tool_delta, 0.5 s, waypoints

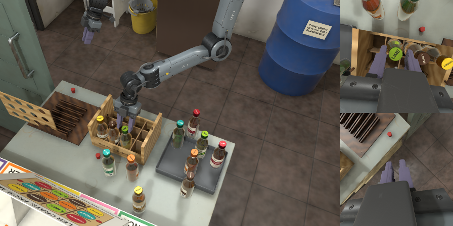R -330 1009 1167, -34 92 -21, -52 0 85, 15. L -117 1083 733, -13 94 -32, -93 0 37, 39. Base. Camera 2134, 5 80 60, 100 -6 0

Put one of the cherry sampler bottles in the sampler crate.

R500500500 L465438444510500473507 B500500500
